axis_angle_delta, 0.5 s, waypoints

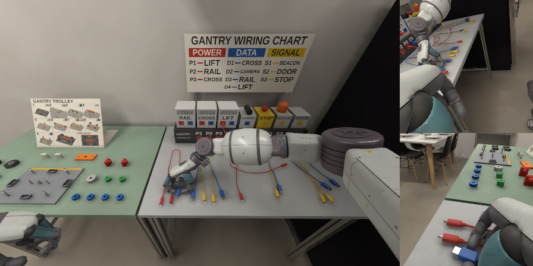R 546 96 -1, -47 5 -88, 10 100 0, 9, tips 23 39 132, 26 82 135, 9 55 80. L 295 413 143, -22 -13 -97, -50 86 0, 11, tips 24 -36 133, 26 -81 135, 8 -54 93. Base. Head 0 37. Camera 202 0 606, 80 0 -60, 0 -100 0

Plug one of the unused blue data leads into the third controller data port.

right position: 0.1 0.3 -0.4; rotation: -0.12 0.03 0.99 3.9; gripper: 0.8; thumb: -0.1 0.0 0.2; index: 0.0 -0.2 0.0; middle: 0.0 0.0 0.0
left position: 0.0 0.0 -0.1; gripper: 1.1; thumb: 0.0 0.0 0.0; index: 0.0 0.0 0.0; middle: 0.0 0.0 0.0
base: 0.0 0.0 0.0
head: -0.2 0.0
